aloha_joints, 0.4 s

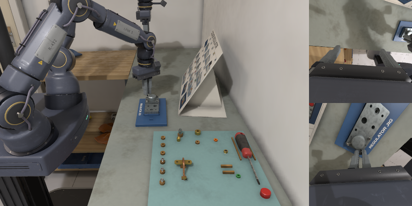R joints -55 61 -17 73 2 61 96, 429 160 915, -1 0 -100, -79 -61 1, 8. L joints 12 11 -5 80 -18 83 -16, 424 416 1102, 0 0 -100, 0 -100 0, 110. Torso joints 505. Base. Camera 498 -761 1350, -4 88 -47, 100 2 -4
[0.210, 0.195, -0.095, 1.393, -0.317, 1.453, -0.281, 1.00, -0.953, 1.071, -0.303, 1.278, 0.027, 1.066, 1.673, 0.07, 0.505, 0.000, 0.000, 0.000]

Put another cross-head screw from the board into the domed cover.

[0.210, 0.195, -0.096, 1.392, -0.317, 1.453, -0.281, 1.00, -0.947, 1.085, -0.302, 1.287, 0.028, 1.042, 1.670, 0.00, 0.505, 0.000, 0.000, 0.000]
